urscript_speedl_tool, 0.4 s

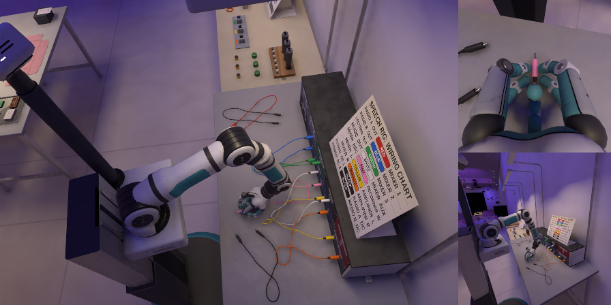R -99 1361 549, -65 74 -17, 44 54 72, 26, tips 0 -24 147, 23 -8 147, 12 12 146, 12 -17 93, -15 -7 145. Base. Camera 2225, -11 84 53, 99 13 0

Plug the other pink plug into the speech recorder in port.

speedl(in_tool([-0.001, 0.001, 0.001, 0.00, 0.00, 0.00]), a=5)
rq_move(219)
set_thumb([0.000, 0.000, 0.000])
set_index([0.000, 0.000, 0.000])
set_middle([-0.023, -0.020, -0.011])
set_ring([0.000, 0.000, 0.000])
set_little([0.024, 0.017, -0.010])
set_base([0.000, 0.000, 0.000])
